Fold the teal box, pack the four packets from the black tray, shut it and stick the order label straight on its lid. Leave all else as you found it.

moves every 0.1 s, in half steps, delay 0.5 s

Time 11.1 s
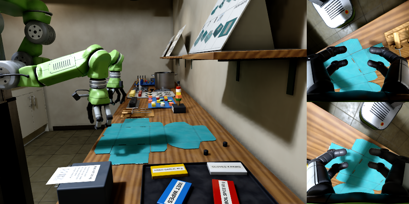C512 R445559436493600506447492585047t518469631i518532630m482532630r482468630e374508427 L443560525494600493547509588047t518532631i518468630m482468630r482532630e371509526

R497506500e500512500 L497506500e502500499
R492542499499500498500e500510500 L493540501e497540500
R485582497e490502500 L487576500e489564499
R479604496 L482596499
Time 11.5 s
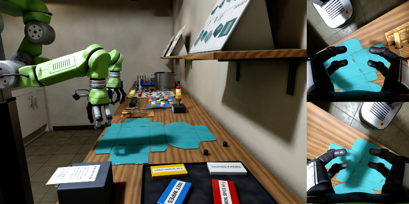C512 R445559436493600506448491585047t518469631i518532630m482532630r482468630e374508427 L443560525494600493547509588047t518532631i518468630m482468630r482532630e371509526

R479600496 L482592499
R482584497 L483578498
R488560497 L488558497
R495540497 L492540496
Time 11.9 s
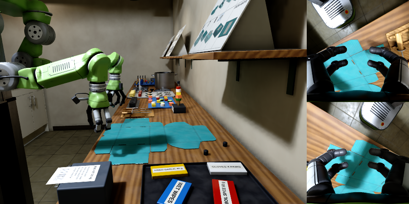C512 R444565436493600505448492585047t518469631i518532630m482532630r482468630e373510427 L442565525494600493547509588047t518532631i518468630m482468630r482532630e371512526

R498528497 L496528495
R499514498 L499514498
hold
Rt500499500r500499502
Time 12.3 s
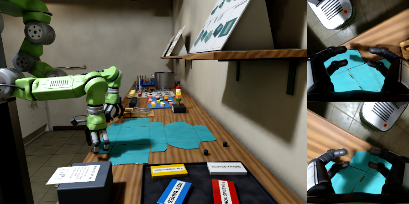C512 R441584435493600505448492585047t518469631i518532630m482532630r482468630e369515426 L439583525493600493547509588047t518532631i518468630m482468630r482532630e367522525

L499500498r500500501
R497504502t500499501m500500501r500498503
R497504505500500503500 L499500496
R497504510 L500500490
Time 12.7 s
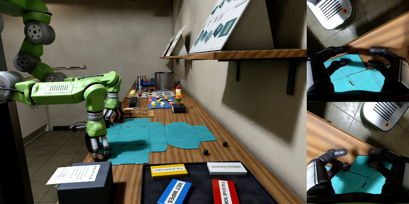C512 R441588435494600505448493585047t518469630i518532630m482532630r482469629e369517426 L439588525494600493547509588047t518532631i518468630m482468630r482532630e366525525

R496504521 L501500482r500500501
R496504527r500498503 L503500478
R495506519 L500500484
R496506511 Lr500499501
Rr500502502 L499502496498502501500
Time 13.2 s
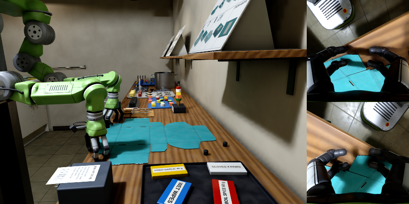C512 R441588435494600505448493585048t518468631i518532630m482532631r482469630e369517426 L439588524494600493547509588047t518532631i518468630m482468630r482532630e366525525

Rr500504502 Lr500495500
R498506504 L500502497r500494500
R499500506500500503500r500505502 L503496498500502500500r500493500
R501494507497500502500r500506501 L505488496503502500500r500492499
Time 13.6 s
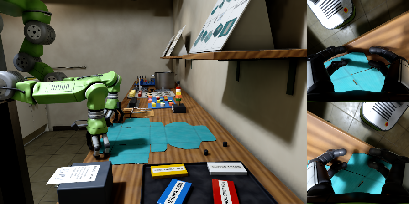C512 R441588438494600504448494585048t518468631i518532630m482532631r482465630e369517427 L439588521494600493546508588047t518532631i518468630m482468630r482535631e366525525

R501486507494500502500r500507500 L503482495506502501500
R500476510493498501500r500508499e505496503 L502478493508502501500r500490497
R500468513493498501500r500510498e505500506 L500472490510502500500
R498468517490498500500r500512497e505504506 L499470486510502500500r500489497
R498468520488498502500r500513496e507504509 L498470478511502501500r500488496
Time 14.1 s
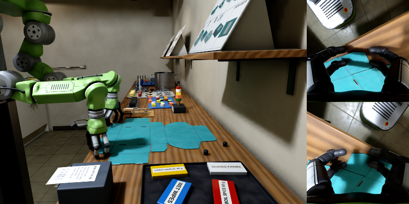C512 R440587439494600504449494586048t518468631i518532630m482532631r482464632e369517427 L439587521494600494547508588047t518532631i518468630m482468630r482536632e366525525

R496472524488498502500r500514495e507502509 L497474474511502501500r500487496
R497476531488498502500r500515495e509496511 L499478470511504501500r500486495
R497480535488496502500r500516494e510498513 L499482467511504501500r500485495
R496486537488496502500r500518494e511502514 L498486463511502501500r500484495
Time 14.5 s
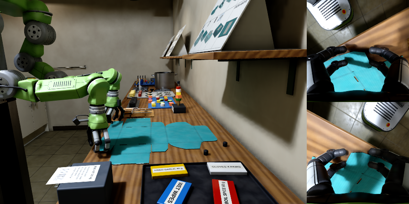C512 R441583440494600498449498586048t518468631i518532630m482532631r482462634e369516428 L440583520494600500547503588047t518532631i518468630m482468630r482536632e367523524

R497494531494500502500r500518495 L498494468507500502500r500485497
R502500496514510502500r500518496 L501500504487490503500r500485498
R509508460536526500500r500518497 L505508545464474500500
R517530448544550498500r500513499 L514530556455450495500r500491501
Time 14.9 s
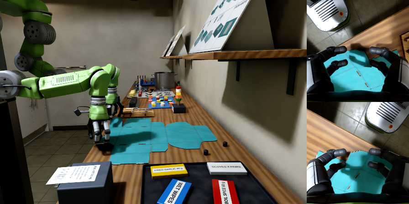C512 R441576444494599487450508586048t518468631i518532630m482532631r482462632e371516430 L440576516495599510547494588047t518532631i518468630m482468630r482536631e368519522

R525542457539564494500r500497503 L524542543461436493500r500504503
R517534476525546496500r500489504 L516532523476454496500r500509503
R507514492r500489503 L506512508490480497500r500510502
R499500498502504499500
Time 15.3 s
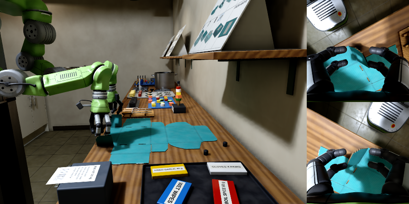C512 R442574446495599486453510588048t518468631i518532630m482532631r482469628e372516431 L441573513495599512544492590047t518532631i518468630m482468630r482529627e369518521

R497498500r500497501 L497498500502500499500
hold
R500504500r500499500 L500504500502498499500
R504522505499510498500 L503524498502488499500
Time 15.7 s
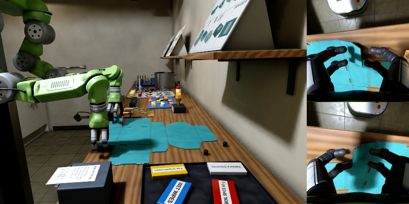C512 R447580439498599514486486598048t518468631i518532630m482532631r482476629e370519426 L444580521499599484510516598048t518532631i518468630m482468630r482525629e369520526

R506538511499520498500 L505538491500480500500
R503528523502516499500 L503530475498484501500
R499504534504506499500 L501508463497494500500
R496480539513502500500 L499482460489500499500
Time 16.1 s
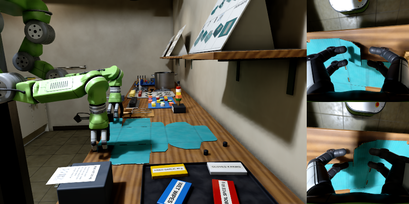C512 R447580438498599515488485598048t518468631i518532630m482532631r482469631e370519426 L445580521500599483508516598048t518532631i518468630m482468630r482531630e368520526

R494464538520500499500 L498466463482500499500
R496458537526500500500 L498460463476500499500
R498458542527500502500 L498460458473500498500
R498464545528500500500 L498466456472500500500
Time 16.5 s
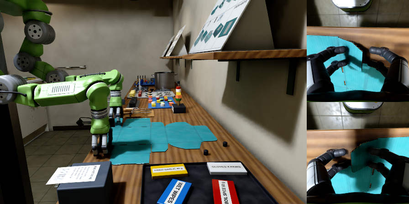C512 R448586441500599515497485599048t518468631i518532630m482532631r482469630e370521426 L446586519501599484498516599048t518532631i518468630m482468630r482531630e369522525

R498472545528500500500r500501500 L498474453470500501500i500501500m500501500
R498476545537500501500t500501499 L500478452463500499500t500499500
R496478547542498502500t500500501i500497500m500498499 L498480453458500498500t500500501i500503500m500503500
R495488535538498500500i500495500m500496499 L497488464462500500500t500497500i500504499m500504499r500496499
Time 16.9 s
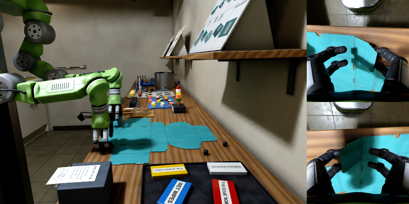C512 R448579450501596529498471596048t518468631i518532630m482532631r482468630e370518426 L446579509502596471498529596048t518532631i518468630m482468630r482532630e368519525

R496500524528500500500m500495500 L498498476472500500500t500496499i500505498m500505498r500494498
R498506517524502501500t500500499i500495500m500495500 L499504483476500499500t500496498i500505499m500505499r500494499
R498508517521500501500t500500499i500493500m500493500 L498508484479500499500t500494498i500506499m500507499r500493499
R499518518514500499500i500489500m500489500 L499516483486500498500t500494499i500506499m500506499r500493499
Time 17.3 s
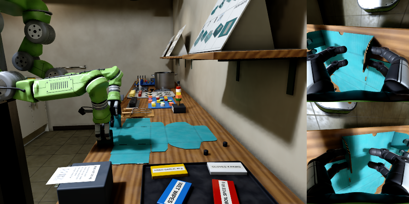C512 R448573459500588547498453588048t518467631i518532630m482532631r482468630e370517426 L446574500502588453498547588048t518532631i518469630m482468630r482532630e368519525

R499528518t500503499i500498499m500498499r500504499 L498526481494500499500t500495500i500506499m500506499r500493499
R498532517t500510497i500491495m500491495r500514495 L498530481t500495499i500506498m500506498r500494498
R497530515t500516494i500485490m500484490r500523490 L499526483t500495499i500507498m500507498r500494498
R496526514t500518494i500480489m500479489r500524489 L502522486t500494498i500507498m500507498r500493498
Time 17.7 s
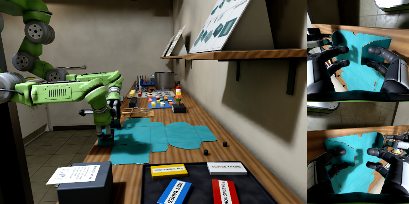C512 R447571465499576565498435576043t518467632i518527630m482527631r482468630e370519425 L446573494503575434498566575039t518529630i518474629m482473629r482527629e368520526

R497512510497500500500t500513496i500484493m500484493r500517494 L499512493502500499500t500494499i500507499m500507499r500493499
R500468497490498500500t500509499i500490498m500490498r500510499 L502466509510502500500t500494500i500507499m500507499r500493499
R506420482482496499500t500494506i500514509m500513509r500491509 L506418523520504499500i500505500r500495500
R523404468471488495500t500493506i500516509 L523402535529512498500t500503504i500493505m500493505r500507505
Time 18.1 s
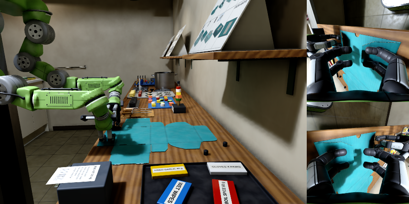C512 R448576469499571570498430571032t518471630i518519629m482519629r482473629e371521425 L446577490502571429499571571026t518522629i518481628m482481628r482519628e369522526

R541418462462476494500t500495504i500514507r500492505 L542418540536524497500t500506503i500490505m500490505r500509505
R566444458459470494500t500494502i500512503m500510502r500491502 L569446548542530498500t500508502i500488503m500488503r500512503
R583472454461468496500t500499500i500503501m500503500r500498500 L589472557540532496500t500501500i500497501m500497501r500503501
R600502443464470493500t500495500i500506501m500506500r500494500 L599506567537530496500t500505500i500495500m500495500r500506500
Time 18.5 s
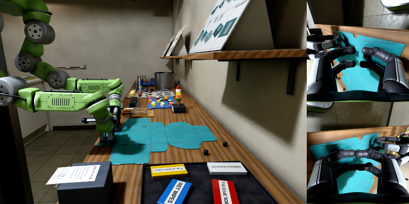C512 R447577470499574568498432574000t518488625i518502621m482504623r482492623e371521426 L446578489502573431499569573010t518515627i518489626m482489626r482511626e369522526

R610522435467472491500t500499500i500501500m500501500r500499500 L604530573533528494500t500501500i500499500m500499500r500501500
R612534431470472491500t500494500i500506500m500506500r500494500 L603542574531528491500t500507501i500494500m500493500r500506500
R607540432470474491500t500499500i500502500m500502500r500498500 L601544573530526489500t500501500i500498500m500498500r500501500
R601544435470476488500t500494500i500507500m500507500r500493500 L597544571530524489500t500506500i500494500m500494500r500506500
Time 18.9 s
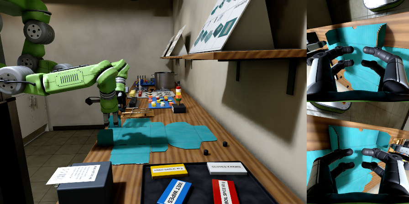C512 R457561462493589545482455587022t518480631i518519630m482519630r482481631e388510428 L457562499495589454514546588024t518520631i518480630m482481630r482519630e387511526

R597546438472476487500t500492500i500508500m500508500r500492500 L592542567530524489500t500507499i500492500m500492500r500508500
R566532458481484489500t500493500e551482503 L561528548521516491500t500507500m500493500e558486502
R528512480 L525510521
R499502496496498495500 L499500506503502495500
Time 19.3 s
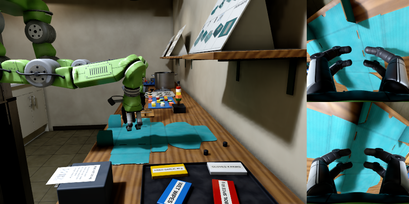C512 R477566450489596525464473589028t518477631i518522630m482522630r482478631e406507428 L476567512490596474532528590029t518523631i518478631m482478630r482522630e405508526

R494492499
hold
hold
hold
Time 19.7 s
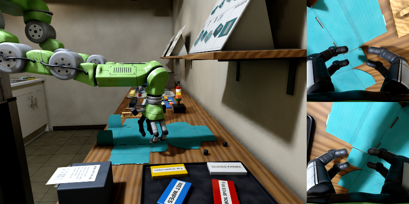C512 R496575438492599507449490585045t518469631i518530631m482530630r482470631e424502428 L495576525492599492547511587045t518531630i518470631m482470631r482530631e423503527

hold
R499500498
hold
hold
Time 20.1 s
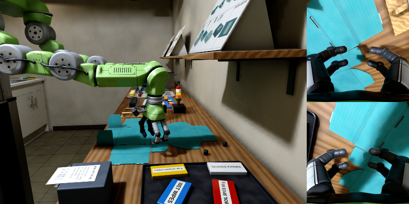C512 R496575437494600505448492585047t518468631i518531631m482531630r482469631e424502429 L494576526494600493548509587048t518532631i518468631m482468631r482532631e422505527

hold
hold
R499534493500502500500 L501532494
R500564487 L507562489500498500500
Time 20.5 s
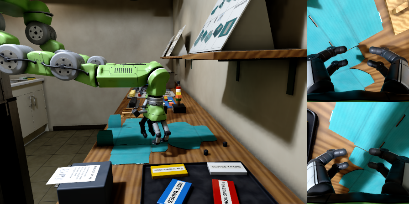C512 R497576437493600505448492585047t518468631i518531631m482531630r482469631e424502429 L495576526494600493548509587048t518532631i518468631m482468631r482532631e422505527

R498562491 L506562488
R500536500 L503536488
R497516512 L495516481
R495502519 L493502478
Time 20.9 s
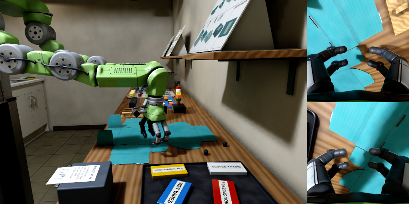C512 R496576437494600505448493585047t518468631i518531631m482531630r482469631e424502429 L495576526494600493548509587048t518532631i518468631m482468631r482532631e422505527

R492500516502500499500r500499501 L492498483
hold
hold
Rr500503501 L498500497r500495500
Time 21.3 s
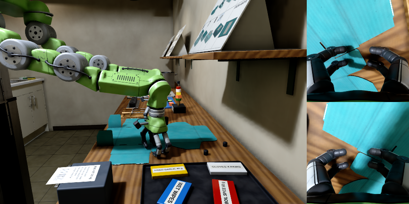C512 R497588436493600505449492585047t518468631i518532631m482531630r482469630e427503428 L497587524493600493547509588048t518532631i518468631m482468631r482532631e426504526

Rr500504501 Lr500494500
R494494502498500501500 L497492492500502500500r500494499
R494486499496500501500r500505501 L498486488503502500500r500493499
R494480502494498502500 L498480488507502499500r500492498
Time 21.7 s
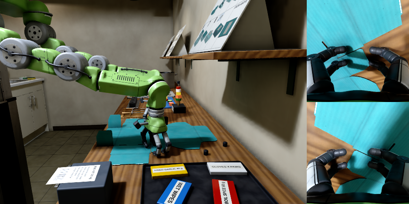C512 R497588438494600505449493586047t518468631i518532631m482531630r482465630e428503429 L496587521494600494547508588048t518532631i518468631m482468631r482536631e426504525

R495476507493498501500r500507499 L496476488508502501500
R494472512492500499500r500508498 L493472485510502500500r500491498
R492470516489498499500r500510497 L493468482510502500500r500490497
R493470521487498500500r500511496 L493468478511502501500r500489497
